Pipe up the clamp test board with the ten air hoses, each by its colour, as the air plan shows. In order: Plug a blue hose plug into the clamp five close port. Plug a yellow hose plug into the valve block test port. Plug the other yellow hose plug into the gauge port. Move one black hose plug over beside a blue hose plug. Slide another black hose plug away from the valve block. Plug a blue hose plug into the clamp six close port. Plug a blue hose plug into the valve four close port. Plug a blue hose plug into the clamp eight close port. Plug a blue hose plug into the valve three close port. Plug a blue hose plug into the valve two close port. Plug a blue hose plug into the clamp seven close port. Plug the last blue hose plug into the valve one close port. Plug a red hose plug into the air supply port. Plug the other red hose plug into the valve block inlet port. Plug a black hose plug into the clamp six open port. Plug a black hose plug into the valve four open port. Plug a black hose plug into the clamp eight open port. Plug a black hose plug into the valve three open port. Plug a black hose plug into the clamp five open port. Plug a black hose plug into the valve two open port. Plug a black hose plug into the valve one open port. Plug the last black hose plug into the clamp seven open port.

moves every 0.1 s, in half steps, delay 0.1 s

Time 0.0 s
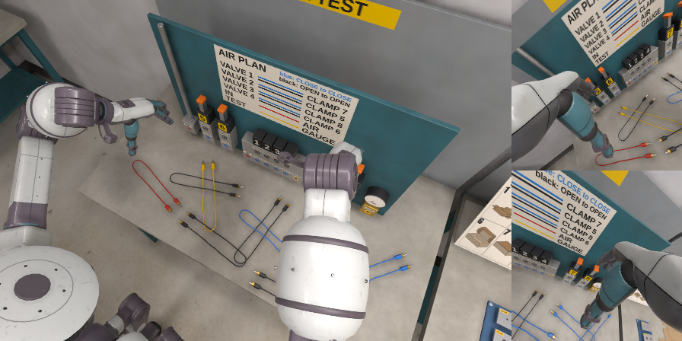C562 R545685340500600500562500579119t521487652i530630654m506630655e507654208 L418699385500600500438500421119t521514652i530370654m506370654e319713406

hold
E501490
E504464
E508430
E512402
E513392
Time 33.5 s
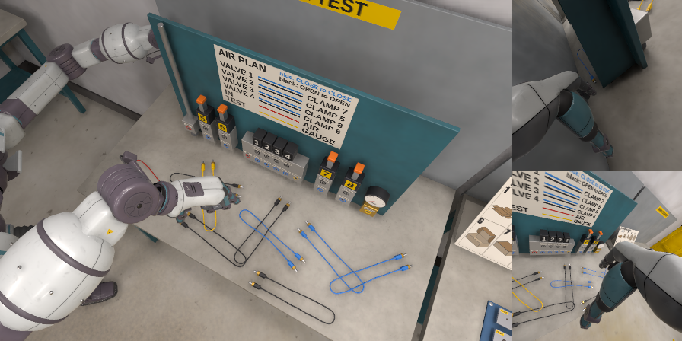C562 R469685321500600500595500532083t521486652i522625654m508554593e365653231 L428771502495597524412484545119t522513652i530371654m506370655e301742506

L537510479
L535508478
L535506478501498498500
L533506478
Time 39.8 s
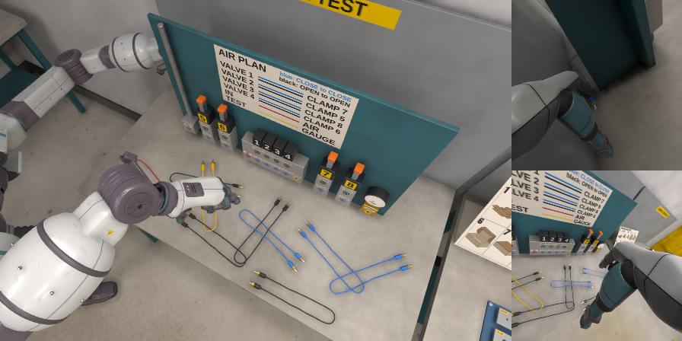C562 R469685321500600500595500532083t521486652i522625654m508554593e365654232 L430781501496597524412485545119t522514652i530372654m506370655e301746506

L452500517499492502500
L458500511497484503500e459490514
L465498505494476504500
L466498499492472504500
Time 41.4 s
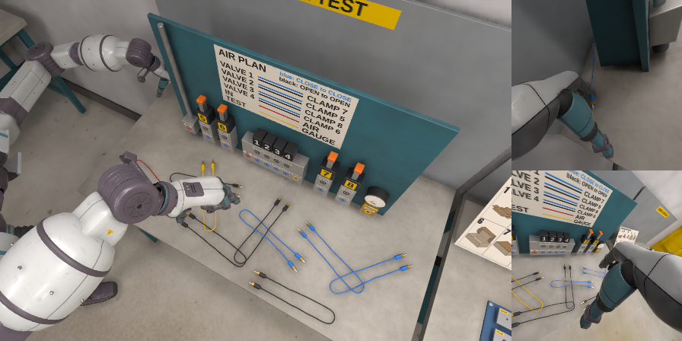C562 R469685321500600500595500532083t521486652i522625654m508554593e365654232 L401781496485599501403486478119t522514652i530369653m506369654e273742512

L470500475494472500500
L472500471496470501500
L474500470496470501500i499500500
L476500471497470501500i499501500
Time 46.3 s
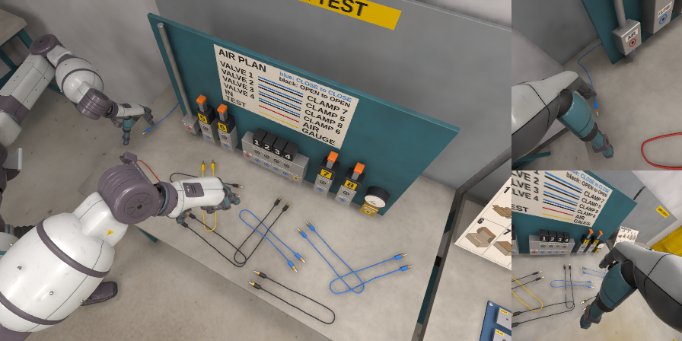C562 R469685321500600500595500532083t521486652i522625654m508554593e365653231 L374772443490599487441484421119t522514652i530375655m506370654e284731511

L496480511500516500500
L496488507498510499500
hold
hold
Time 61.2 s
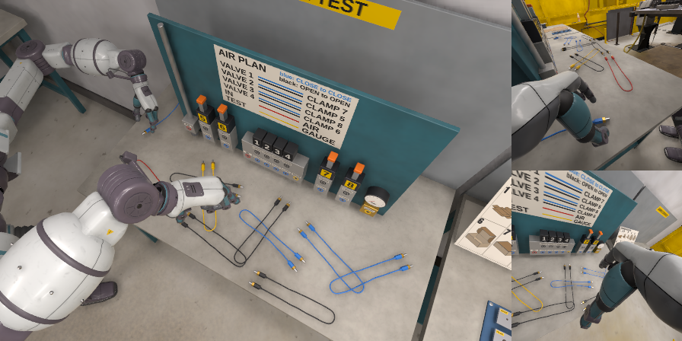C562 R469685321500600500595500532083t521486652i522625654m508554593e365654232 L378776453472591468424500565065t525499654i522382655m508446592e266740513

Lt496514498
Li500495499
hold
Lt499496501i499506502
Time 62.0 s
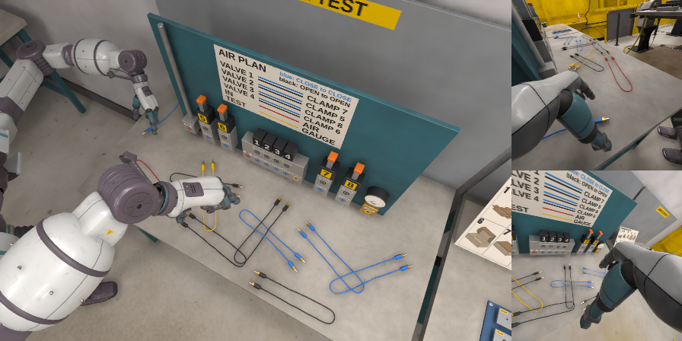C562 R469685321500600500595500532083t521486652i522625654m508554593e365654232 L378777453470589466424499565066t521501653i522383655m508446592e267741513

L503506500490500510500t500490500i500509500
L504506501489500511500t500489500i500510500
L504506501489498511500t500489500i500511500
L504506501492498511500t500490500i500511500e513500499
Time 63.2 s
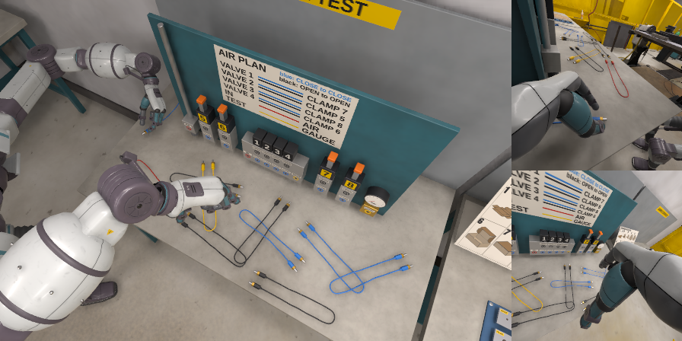C562 R469685321500600500595500532083t521486652i522625654m508554593e365653231 L379780453452571448423494563014t521466654i523419655m509446592e274745511

L503506500493500507500t500501500i500501500
L501504501t500498500i500500501
L500502500497500503500t501492498i501507498m500500499
Lt500498500i500499500m500499500
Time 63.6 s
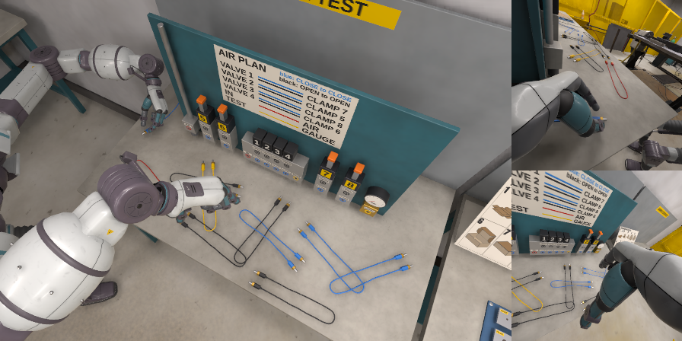C562 R469685321500600500595500532083t521486652i522625654m508554593e365653231 L379781453450567445423494563008t522463653i523423655m509446592e276746511

Li500498500m500500501
Lm500500501
Lt500501500
L500502500
L500506500
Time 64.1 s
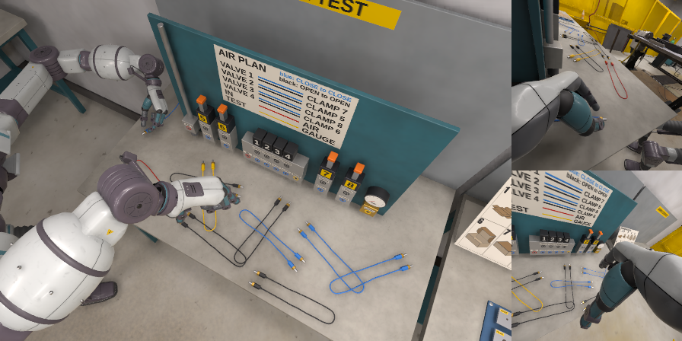C562 R469685321500600500595500532083t521486652i522625654m508554593e365653231 L379781453450567445423494563009t521463653i524421655m509446593e276747511

L499510501
L497512503
L497510503
L499508501501500501500
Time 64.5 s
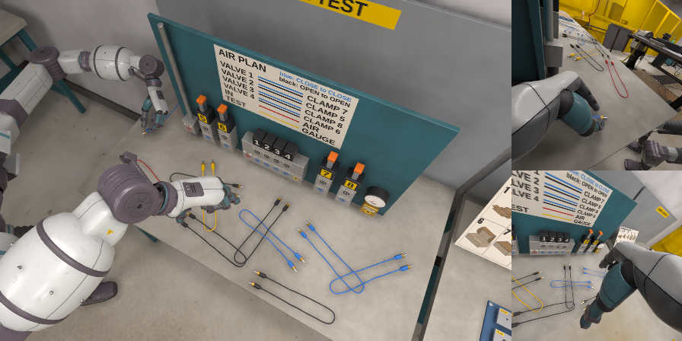C562 R469685321500600500595500532083t521486652i522625654m508554593e365653231 L378783453450567445423494563009t522463653i524421655m509446593e275747511

L500506500
L501506499
hold
hold
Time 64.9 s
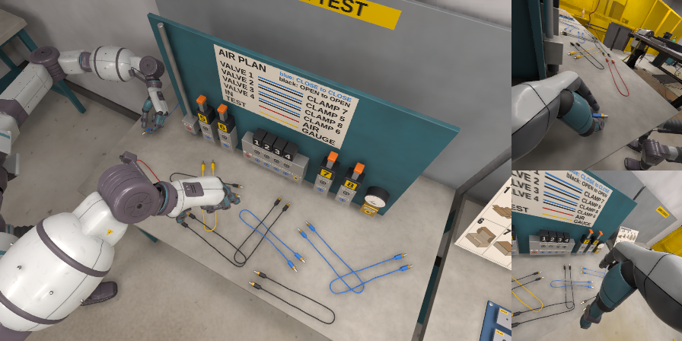C562 R469685321500600500595500532083t521486652i522625654m508554593e365653231 L378784453450567446423493563009t522463653i524421655m509446593e276748511

hold
L499500499
hold
hold
hold
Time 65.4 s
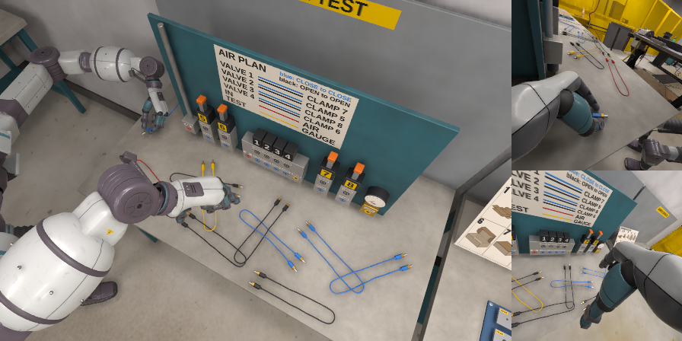C562 R469685321500600500595500532083t521486652i522625654m508554593e365653231 L378784453450567446423493563009t522463653i524421655m509446593e275748511

Lt500497500i500503500
Lt500496500i500505500
Lt500496500
Lt500496500i501505500
Lt500497500i501505500
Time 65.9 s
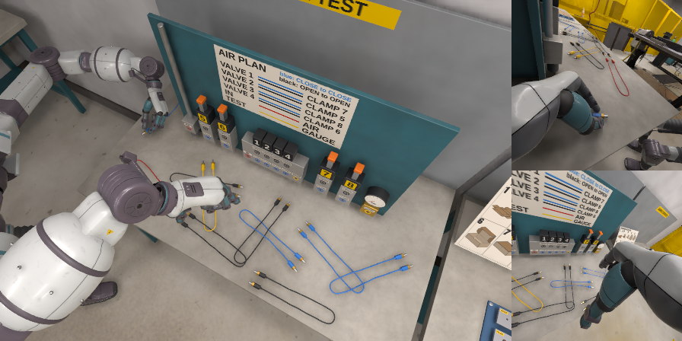C562 R469685321500600500595500532083t521486652i522625654m508554593e365653231 L378784453450567446423493563002t522459653i524426655m509446593e275748511

Lt500497500i501505500
Lt499497500i500505500
Lt499496500i500504500
Lt500495499i501506498m500500499
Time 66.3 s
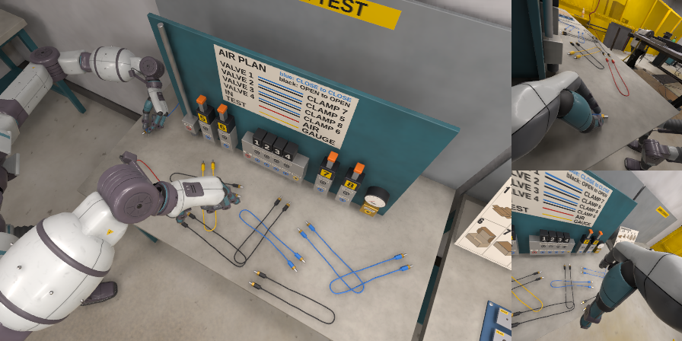C562 R469685321500600500595500532083t521486652i522625654m508554593e365653231 L378784453450567446423493563000t521456653i524430656m509446593e275747511

Lt502484494i503517493m500500496
L500502500t503473488i505528486
Lt504469486i506530485m500500496
Lt504468486i505530485m500500496
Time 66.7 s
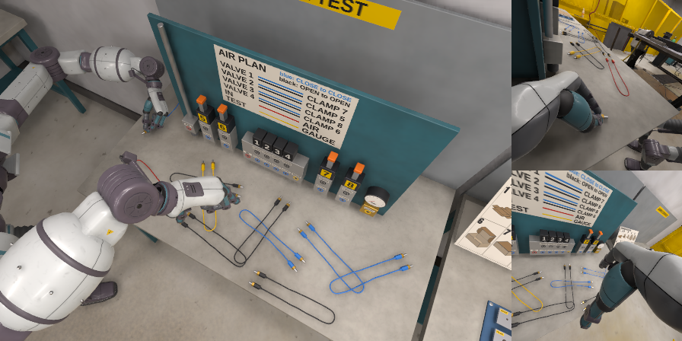C562 R469685321500600500595500532083t521486652i522625654m508554593e365653231 L378784453450567446423493563000t521454652i526434654m509446589e275747511

Lt505467485i505531484m500500496
Lt506466485m500500496
L500496500m500500496
L501496501t505470486i506530483m500500496
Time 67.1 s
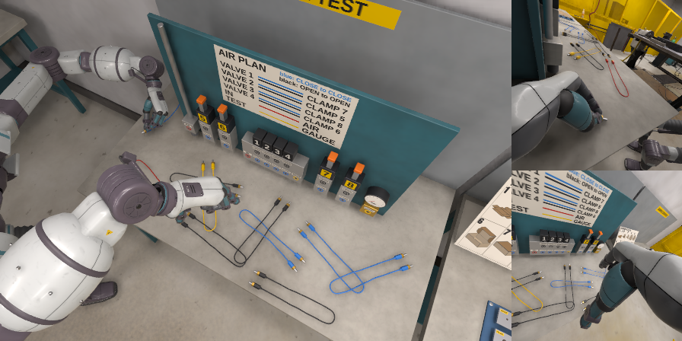C562 R468684321500600500595500532083t521486652i522625654m508554593e365653231 L378783453450567446423493563000t521449651i526437653m509445584e276747511

L501492501
L500488500t506471486m500499497
L500484500i506530484
L500484500m500499498
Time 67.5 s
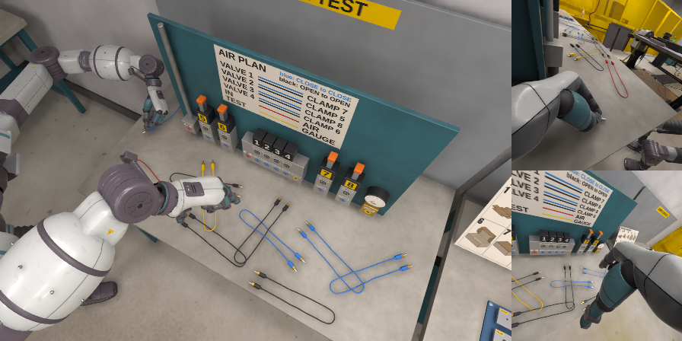C562 R469685321500600500595500532083t521486652i522625654m508554593e365653231 L378781453450567446423493563000t519449651i526438653m509445580e276747511

L500486500e500490503
L500488500t507470486
Li506530483
L500496500
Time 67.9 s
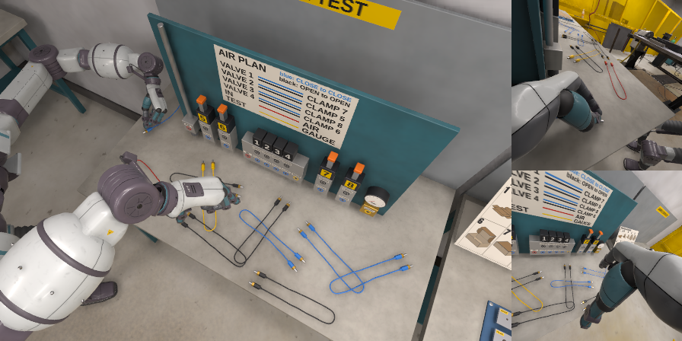C562 R469685321500600500595500532083t521486652i522625654m508554593e365654232 L379779453450567446423493563000t519449651i526439653m509444579e276745512

L500498500
hold
Lt507471487i506529484
L503504500497502503500t505480492i503519490m500501503
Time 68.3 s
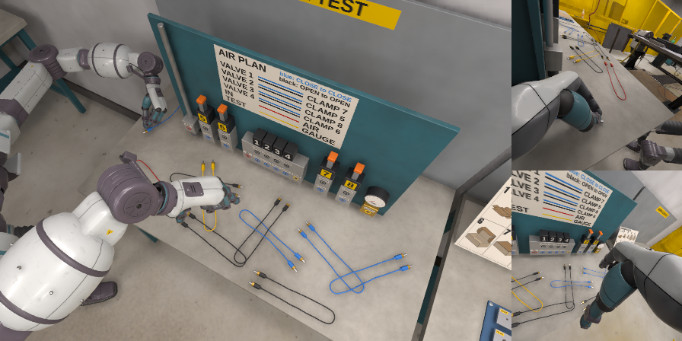C562 R469685321500600500595500532083t521486652i522625654m508554593e365654232 L379778453450567446423493563000t519449651i526439653m509444579e276745512

L504506501496506504500t504498499i500499499m500500507
L504512501492512506500t502511502i497485502m500501513
L506512503490514507500t502513502i498484502m500502510
L506514500492514509500i497488502m500500507
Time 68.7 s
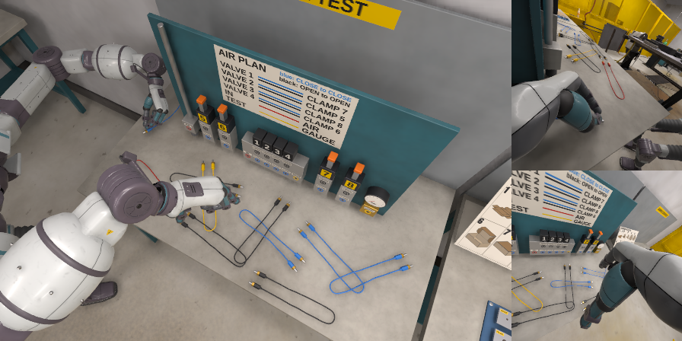C562 R469685321500600500595500532083t521486652i522625654m508554593e365654232 L379780454444562446427494568000t521457652i525427655m509446591e281748510

L507512499493512507500t500505501i499495500
L506510497494510506500m500499501
L504508499496506504500
hold
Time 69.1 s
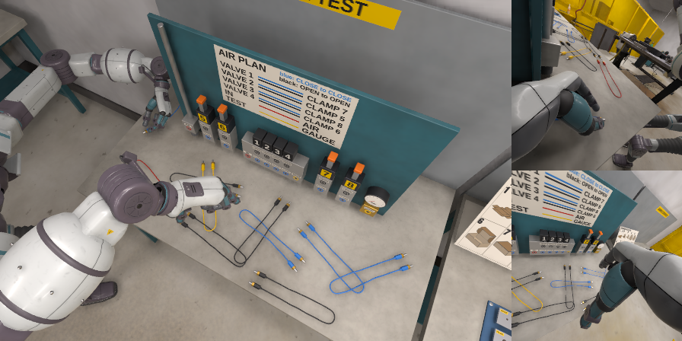C562 R469685321500600500595500532083t521486652i522625654m508554593e365654232 L380782453438558447432494573008t521462653i524422655m509445593e286750509

hold
hold
L501502501
L501506501
L501510501501502501500
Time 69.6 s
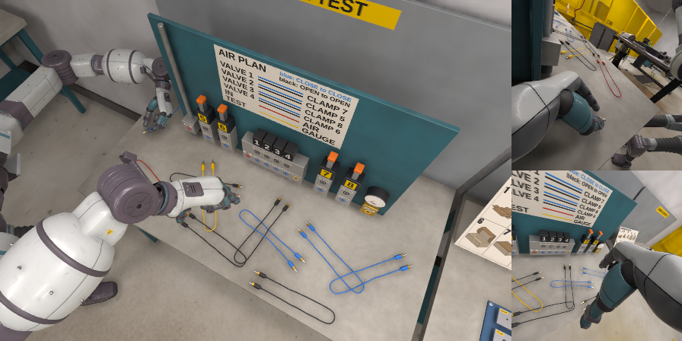C562 R469685321500600500595500532083t521486652i522625654m508554593e365654232 L380782454437557447432494573008t521462653i524422655m509445593e287751509

L500512503
L501512501
L500510503
L501508501
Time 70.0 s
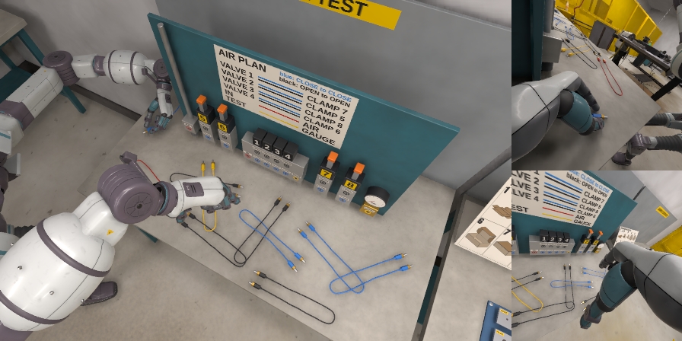C562 R469685321500600500595500532083t521486652i522625654m508554593e365654232 L380785454436557448433493574008t521462653i524422655m509445593e288752509

L499506501
L500504500
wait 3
L499504499t500495500i500502501
Lt500494500i500503501
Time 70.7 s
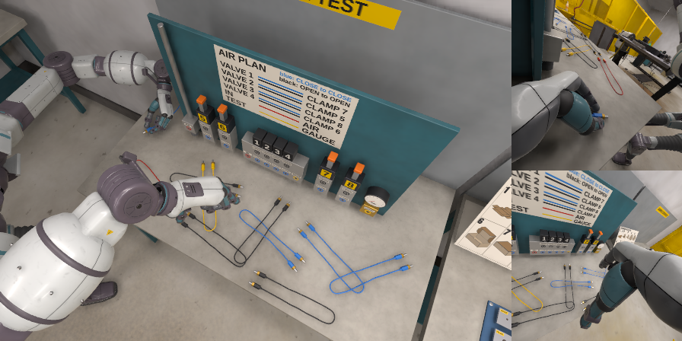C562 R469685321500600500595500532083t521486652i522625654m508554593e365654232 L380785454437557448433493574007t522462653i524423655m509445593e288752509

L497502497i500504500
Lt499494500i500506500
Lt499495500i500506500
Lt499498499i500502499
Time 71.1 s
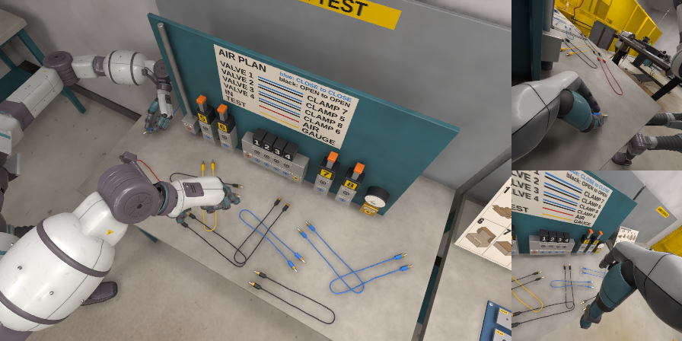C562 R469685321500600500595500532083t521486652i522625654m508554593e365654232 L380785454437557448433493574000t522456654i524427656m509445593e287752509

L499504501t500495498i501504498m500500498
Lt500492497i501508497m500501496
Lt500491497i501509497
Lt500490497i501510497m500500496
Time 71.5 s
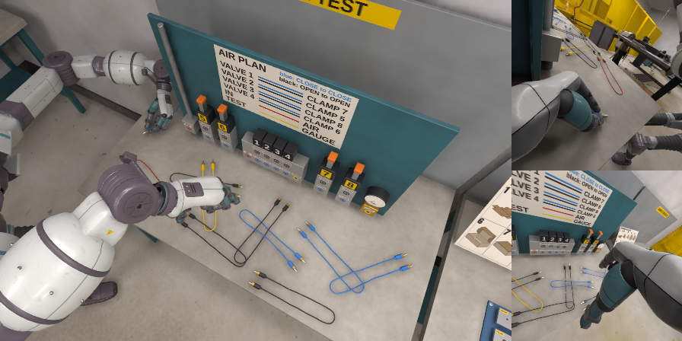C562 R469685321500600500595500532083t521486652i522625654m508554593e365654232 L380785454436557448433493574000t522455653i524428655m509446590e287752509

Lm500500496
Lm500500496
Lm500500496
hold
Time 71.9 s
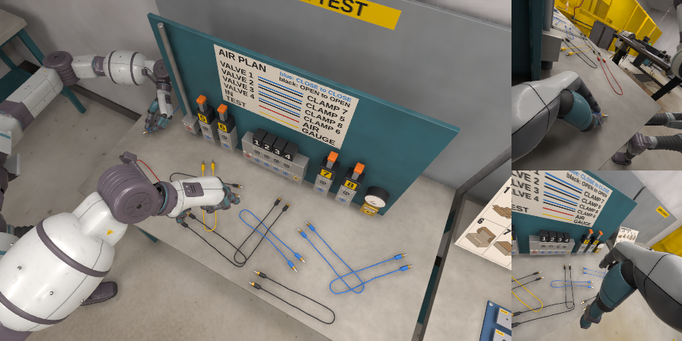C562 R469685321500600500595500532083t521486652i522625654m508554593e365654232 L380785454436557448433493574000t522454653i524428655m509446585e287752509

Lm500500496
hold
Lm500500496
L500502500
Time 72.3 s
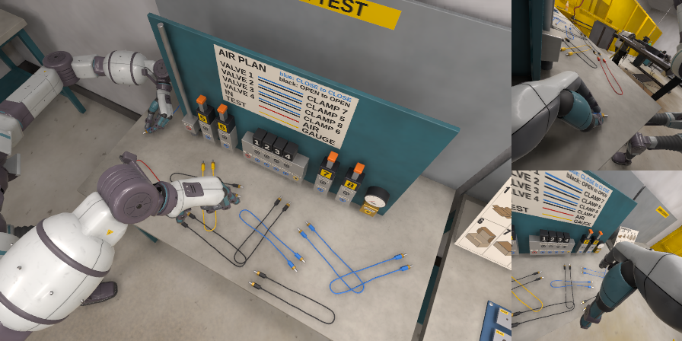C562 R469685321500600500595500532083t521486652i522625654m508554593e365654232 L380785454436557448433493574000t522454653i524428655m509446581e287752509

L501494501m500499498
L503486500
L503480500t500492498i501507498m500499499e501486501
L499480499t500498499i500501499m500499500
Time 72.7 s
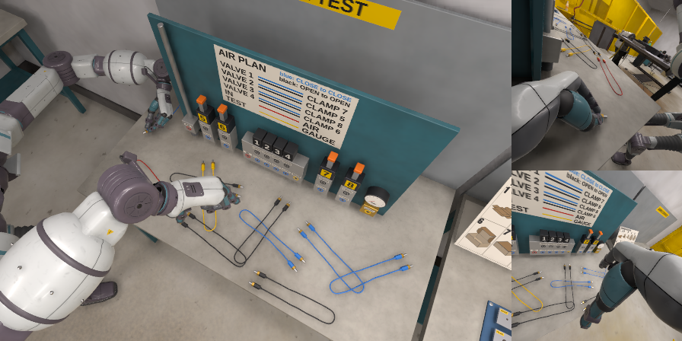C562 R469685321500600500595500532083t521486652i522625654m508554593e365654232 L380783454437557448433493574000t522450652i525433654m509445579e287751509

L499480499i500499500m500500502
L499484499t500499500i500501500m500501503
L500488500t500501501i500499501m500501514
Lt500499501i500501501
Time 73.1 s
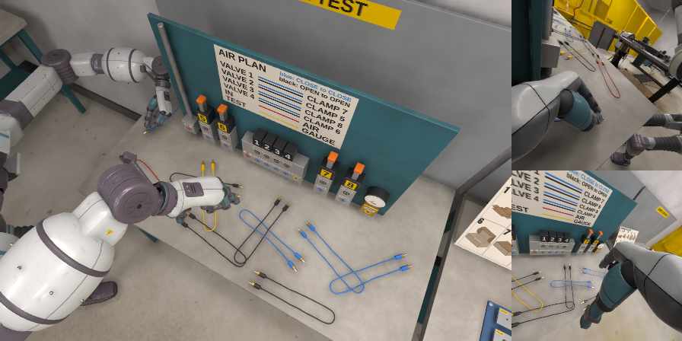C562 R469685321500600500595500532083t521486652i522625654m508554593e365654232 L380779454437557448433493574000t522450652i525432654m509445581e287749509

Lt500498501i500502501
Li500503501
Lt500499500i501505499
Lt500506501i499493501
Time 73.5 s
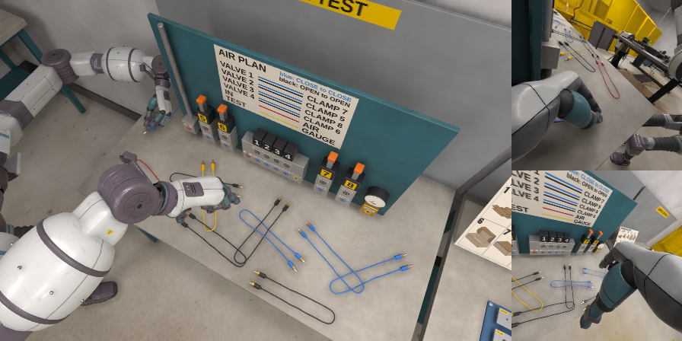C562 R469685321500600500595500532083t521486652i522625654m508554593e365654232 L380779454436557448433493574000t521450654i525432656m509445593e287749509

Lt499523503i497471503
Lt500538503i497454502
Lt501550499i499455498
Li500472496
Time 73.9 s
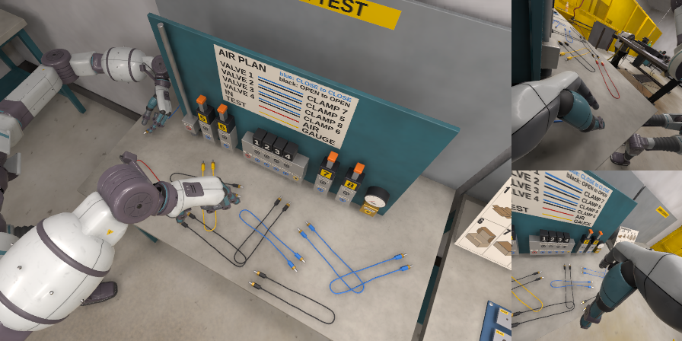C562 R469685321500600500595500532083t521486652i522625654m508554593e365654232 L380779454436557448433493574038t521479657i522397658m509445593e287749509

Lt501526495i500480495
Lt500513497
hold
hold
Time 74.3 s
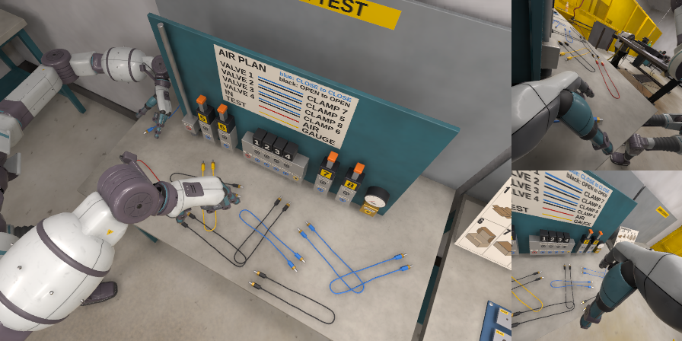C562 R469685321500600500595500532083t521486652i522625654m508554593e365654232 L380779454436557448433493574084t522512652i522371653m509445593e287749509

L500498500503500494500t500494501i500509502
L499496499508500489500t500490501i500512502
L497496497513500482500t500487501i500511501
L497496494515502479500t500489500i500508500
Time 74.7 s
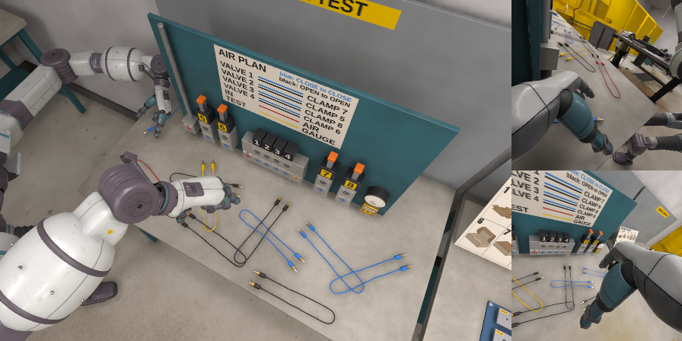C562 R469685321500600500595500532083t521486652i522625654m508554593e365654232 L380779454439562450433493574072t522506653i522381655m509445593e285748510

L497496494514502477500t499489500i499508500
L499496496514502477500t499489500i499510500
L497498497514500477500t500490498i500511497
L496496496517500477500t501490492i501511491
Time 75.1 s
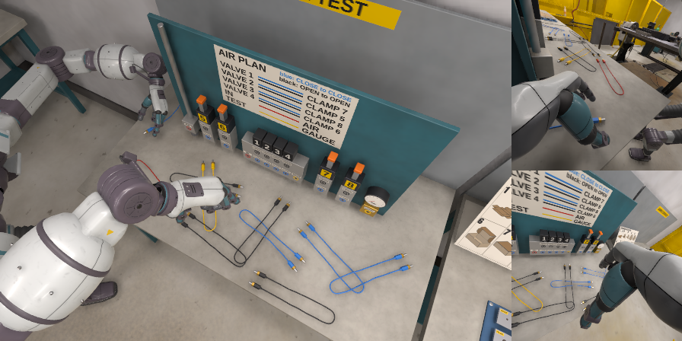C562 R469685321500600500595500532083t521486652i522625654m508554593e365654232 L380779453450576458433496574052t521492653i521392655m509445593e281746511

L496496496517500477500t502489484i502510486
L496496496515502476500t503490482i503509484e472482506
L496498496514502477500t502493488i503508489
L496498496514502477500t501494495i502509495
